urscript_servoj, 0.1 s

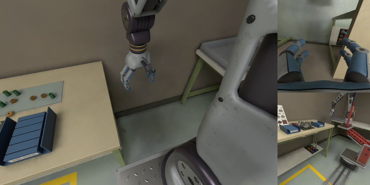R joints -6 7 130 0 43 -92, 655 41 1002, -1 0 -100, -13 99 0, 97, tips 18 -58 147, 18 55 147, -18 56 147, -18 -56 147. Torso joints 405. Base. Head -19 49. Camera 287 165 1373, 62 -21 -76, -32 -95 0
servoj([-0.1087, 0.1182, 2.2733, 0.0009, 0.7579, -1.5971])
rq_move(58)
set_thumb([0.018, -0.058, 0.147])
set_index([0.018, 0.055, 0.147])
set_middle([-0.018, 0.056, 0.147])
set_ring([-0.018, -0.056, 0.147])
set_torso([0.405])
set_base([0.000, 0.000, 0.0000])
set_head([-0.3306, 0.8569])

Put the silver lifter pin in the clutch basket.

servoj([-0.0693, 0.2654, 2.2036, -0.0054, 0.6725, -1.7015])
rq_move(89)
set_thumb([0.018, -0.052, 0.147])
set_index([0.018, 0.043, 0.147])
set_middle([-0.018, 0.045, 0.147])
set_ring([-0.018, -0.044, 0.147])
